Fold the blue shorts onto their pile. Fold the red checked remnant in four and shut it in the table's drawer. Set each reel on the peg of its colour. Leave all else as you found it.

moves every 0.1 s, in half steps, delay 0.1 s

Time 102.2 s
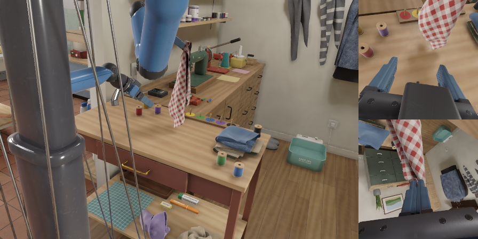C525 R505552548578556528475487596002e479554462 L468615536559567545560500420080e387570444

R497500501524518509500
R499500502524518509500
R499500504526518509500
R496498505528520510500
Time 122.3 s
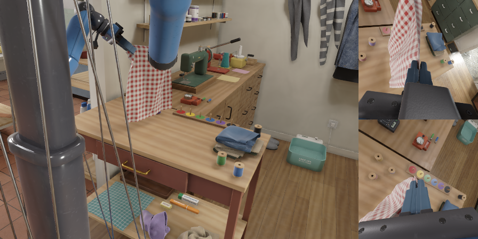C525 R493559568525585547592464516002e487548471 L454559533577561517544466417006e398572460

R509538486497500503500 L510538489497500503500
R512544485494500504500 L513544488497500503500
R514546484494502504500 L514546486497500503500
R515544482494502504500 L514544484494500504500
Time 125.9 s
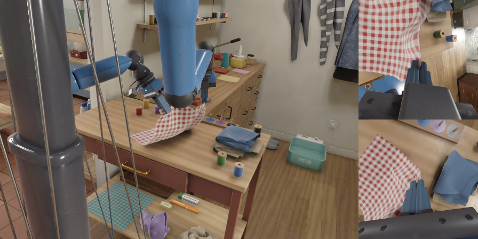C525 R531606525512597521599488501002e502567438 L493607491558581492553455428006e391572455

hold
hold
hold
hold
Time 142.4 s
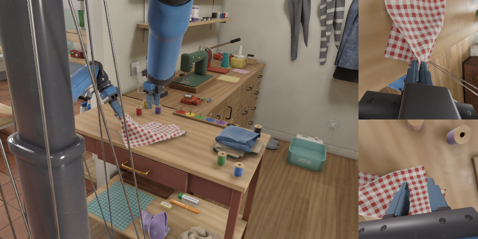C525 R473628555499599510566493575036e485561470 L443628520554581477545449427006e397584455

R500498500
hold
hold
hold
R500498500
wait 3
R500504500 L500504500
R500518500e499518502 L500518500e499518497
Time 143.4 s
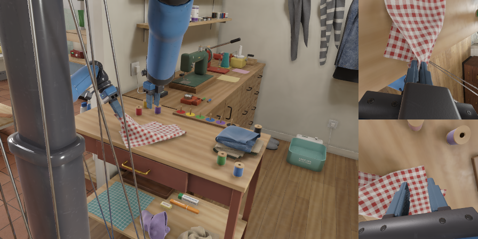C525 R473628555498599510566493575036e485561470 L443628520554581477545449427006e397584455

R500534500e500536500 L500534500e499536497
R500546500e500544500 L500544500e499544497
R500546500e499540502 L500546500e499542497
R500540500e500540500 L500542500e499540497
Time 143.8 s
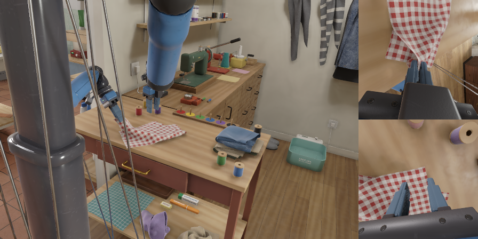C525 R473635555498599511566493575036e485567470 L443635520554581477545449427006e397590455

R500526500e501538498 L500526500e501536498
hold
hold
hold
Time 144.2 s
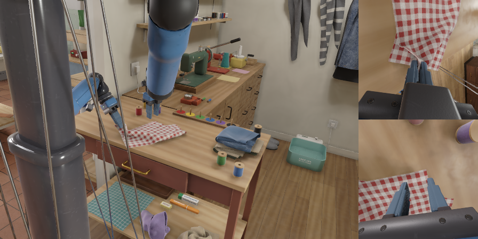C525 R473641555498599510566493575036e485574470 L443641520554581477545449427006e397598455

hold
hold
R497510501496498499500
R497520501492498499500
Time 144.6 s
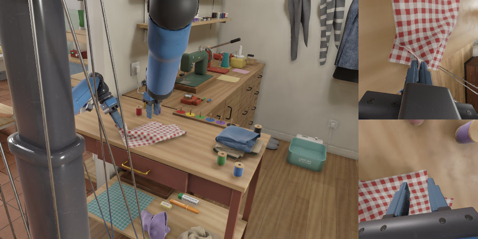C525 R473641555499599510566493575036e485574470 L443641520554581477545449427006e397597455

R497526501490498499500
R497530501488498498500
R497528503490498499500
R497524501494498498500
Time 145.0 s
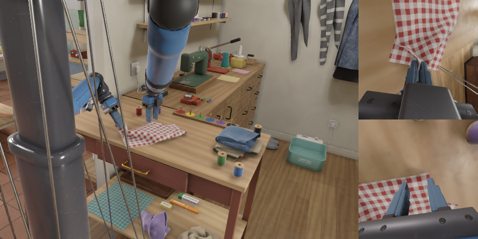C525 R473648556500600501564499577036e484563480 L443641520554581477545449427006e397597455

R498518499
R499512497
R500508500500500500500
R500506500
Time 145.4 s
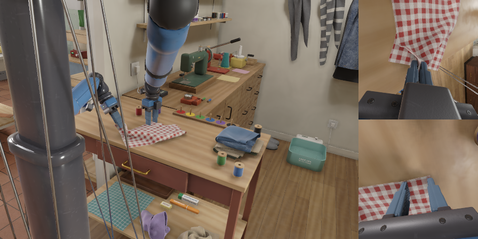C525 R472651555500600500564500577036e483559483 L443641520554581477545449427006e397597455

hold
R501502498
hold
L500500500
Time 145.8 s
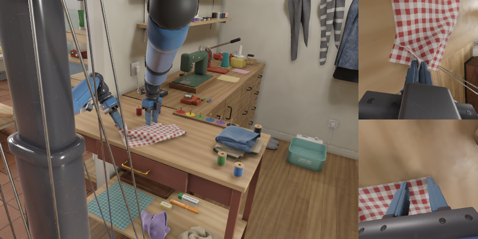C525 R472651556500600500564500577036e483557485 L443641520554581477545449427006e397597455

R501502498500500500497
hold
hold
R501502498500500500497
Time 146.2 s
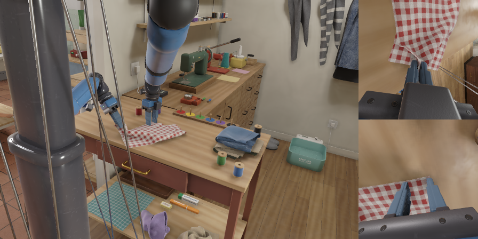C525 R472651555500600500564500577033e483557485 L443641520554581477545449427006e397597455

hold
R500502500500500500497
hold
R501502498500500500497
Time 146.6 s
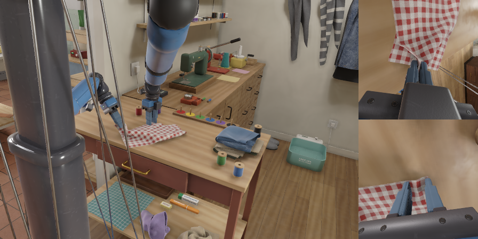C525 R472651556500600500564500577028e483557485 L443641520554581477545449427006e397597455

hold
R501502498500500500497
hold
R501502498498500499497
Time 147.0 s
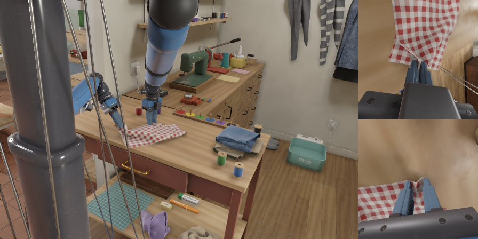C525 R472651555500600500564500577022e483558484 L443641520554581477545449427006e397597455

hold
R500502500500500500497
hold
R501502498500500500497
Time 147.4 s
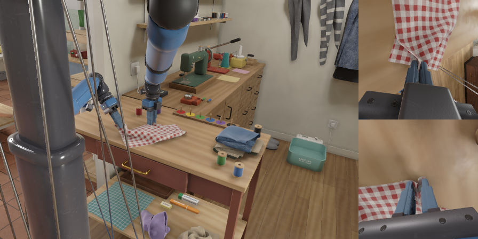C525 R472651556500600500564500577016e483555486 L443641520554581477545449427006e397597455

hold
R501502498500500500497
hold
R501502498500500500497
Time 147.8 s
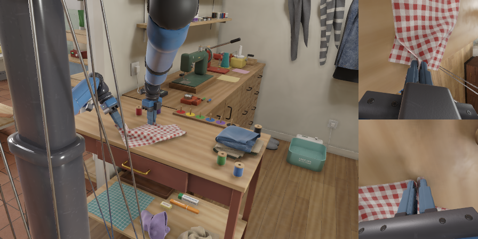C525 R472651556500600500564500577011e483557485 L443641520554581477545449427006e397597455

hold
R501502498500500500497
hold
hold
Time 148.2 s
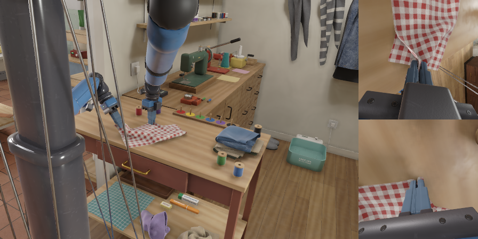C525 R472651555500600500564500577002e483557484 L443641520554581477545449427006e397597455

hold
hold
R500502500500500500507
hold
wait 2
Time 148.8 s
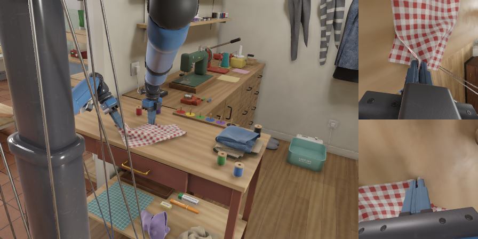C525 R472651555500600500564500577002e483557485 L443641520554581477545449427006e397597455

hold
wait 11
R504496499502502501505 L500496500501500498505
R506486494504504501500 L501492498
R508478490504506499500 L499488496
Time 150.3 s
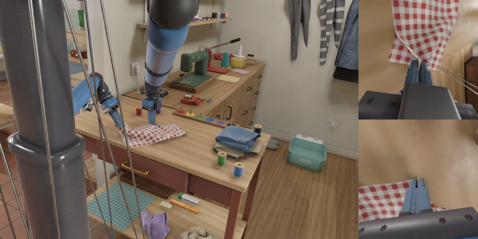C525 R473651556500600501564500577002e483559483 L443641520554581477545449427006e397597455

R511466487508508501500 L500484494501500498500
R514454484512510502500 L500478494501502496500
R521448478512512502500 L500476494501502496500
R524446475513514500500 L502474494501502496500
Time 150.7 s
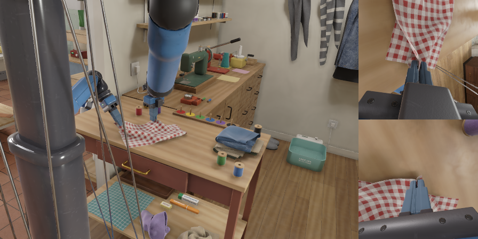C525 R475644553499600507568495573002e486574470 L443637519555580477544449426006e397597454

R531450473510514501500 L505476493502504494500
R538456471508514501500 L507478492502504494500
R543460469508516503500 L512480489504504495500
R551460463508516503500 L517480487505506493500
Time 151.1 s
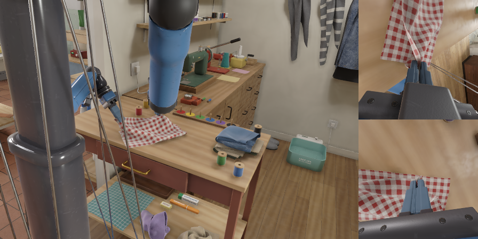C525 R481633547499599516576490565002e489583459 L443632517558578477540448424006e397597453

R559462459508516503500 L521480484507506492500
R562466458506516502500 L523482483508506490500
R557472459504516501500 L525484483508504490500
R553478459504514499500 L523486483507504492500
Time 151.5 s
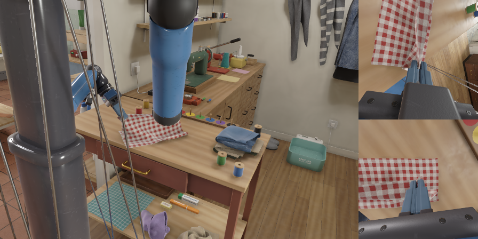C525 R494625538499598521583489554002e494589449 L448628514561576478534450420006e396597450

R547484457505512498500 L520488480506504494500
R543488452505510498500 L517488476506504494500
R538490446504510495500 L515490469506504494500
R533490442504508495500 L513492464504504495500
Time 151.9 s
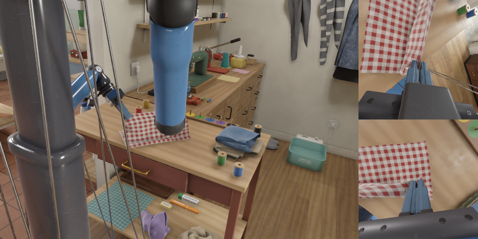C525 R503621528501597525588487546002e496593439 L453625510565573481529453417006e394596445

R528492446502508494500 L508492467503502497500
R521496459502506494500 L505494474503502499505
R514498479 L501498485
R503502503499502497500 L494502500499502502500
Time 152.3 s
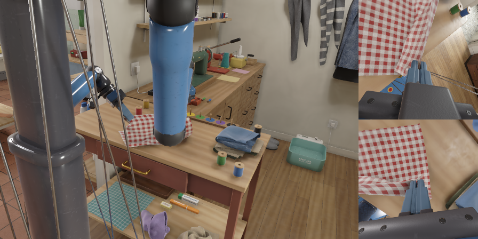C525 R508620517504596527590485541002e496595429 L456623503567572482526455415005e391595440

R496506524496502499500 L489506513499502504500
R488510540494500498500 L484510522500502506500
R483512549494500500500 L482514527499502508500
R479514554493500502500 L480516531499500510500
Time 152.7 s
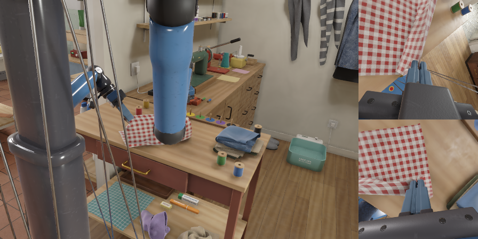C525 R507621520504597524590486541002e496594433 L455624505565573481525455414005e392595442

R478516556493500502500 L480516533498500512500
R479516552493500502500 L480518531498502512500
R482518545493500502500 L484520528499502510500
R486524540494500500500 L486522527499500510500
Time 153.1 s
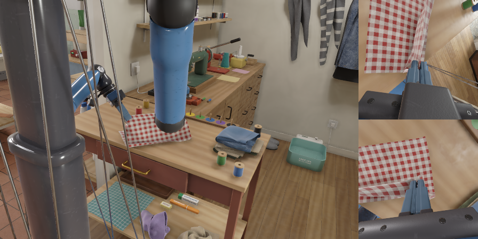C525 R502625531502598518590490542002e496591444 L451628512560577480528456415005e395597448

R485528535494500500500 L485524524498502512500
R485534535493500502500 L485528524497502514500
R485540535493500502500 L485532524497502514500
R486546533492500499500 L487536525497502514500
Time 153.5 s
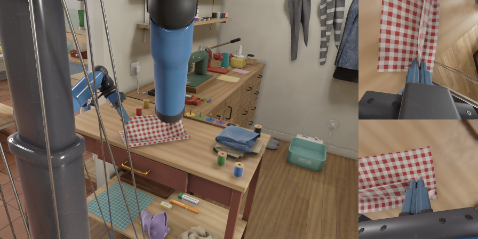C525 R498632540501599511590495543002e495585455 L449634518552582478531457415005e397597456

R487548531492500499500 L488536523495502513500
R487546529491500501500 L488534521495502513500
R489544526493500502500 L487532519497502514500
R490538522494500500500 L488530515498502512500
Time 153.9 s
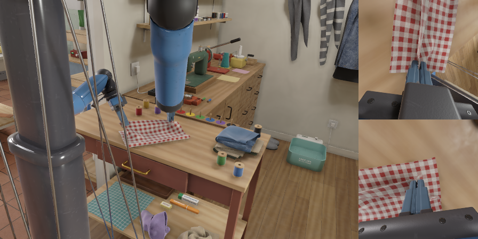C525 R496641545500600504590498543002e494580463 L447641523545586474533458416005e399597461

R491532518496500499500 L491524514497502509500
R493524514498500499500 L492518510497502508500
R497516509498500499500 L495512507498502506500
R498506506 L497506503
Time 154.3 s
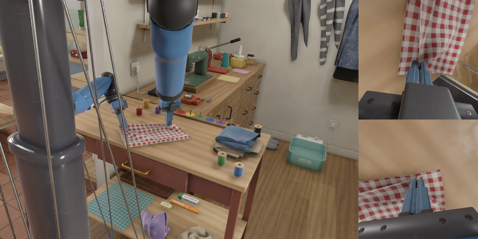C525 R494649549500600500590500543002e494574470 L445646526539588472534458416005e400597466

hold
R500500500500500500500
hold
hold
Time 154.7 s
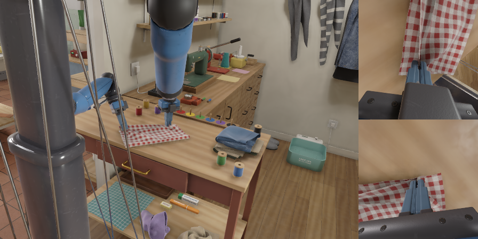C525 R493650550500600500590500543002e493573472 L445647526537588472534458416005e400597466

R502500501500500500490 L500498500500500500540
R502502501 L500498500500500500540
R502506501 L498498499500500500540
R500506500 L498498499500500500540
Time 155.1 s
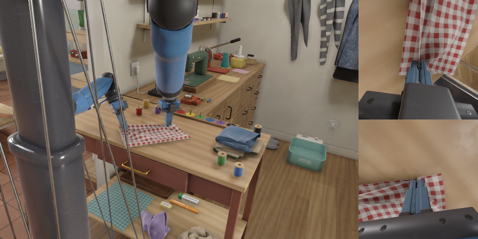C525 R493650550500600500590500543002e494572472 L445647526538588472534458416013e400597466

R500504500
R501504498 L500498500
L502496501504498501500
L506492502511498500500
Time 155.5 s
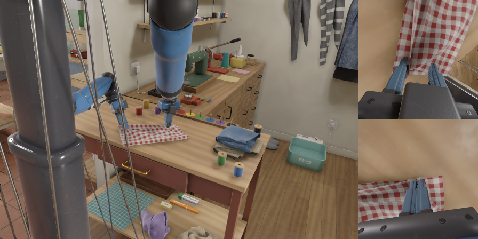C525 R493651550500600500590500543002e494572473 L445647526538588472535459416046e400597466

L509492503515498499500
L511490506517496500500
R500502500 L511492506517496500500
L509494503513498498500
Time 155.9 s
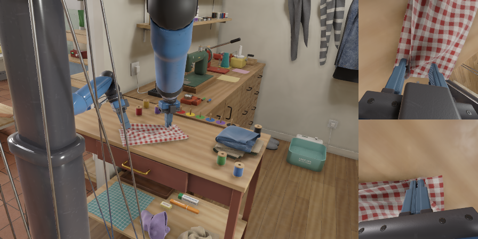C525 R493651550500600500590500543002e494572473 L447645527538591483537468413046e399597462

L506496502507498498500
hold
hold
R500498500500500500534
R500496500
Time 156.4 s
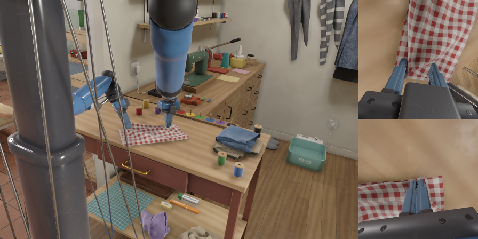C525 R493651550500600500590500543002e494572473 L448644528539591488537472411046e398597460

R500494500
R500492500
R506494502
R511498506
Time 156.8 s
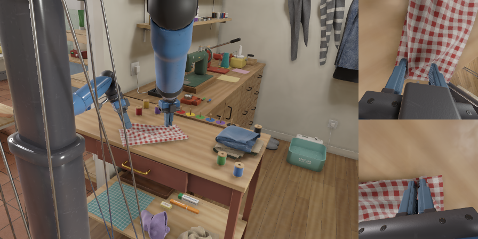C525 R494650550500600500590500543016e494573472 L448644528539591488537472411046e398597460

R514498507
R514496507
R507488505
R500476500
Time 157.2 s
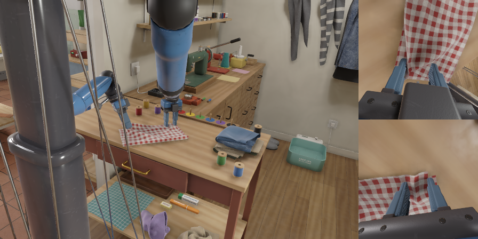C525 R496650551500600500590500543036e495571474 L448644528539591488537472411046e398597460

R497464497
R495458496
R494462498
R498472499
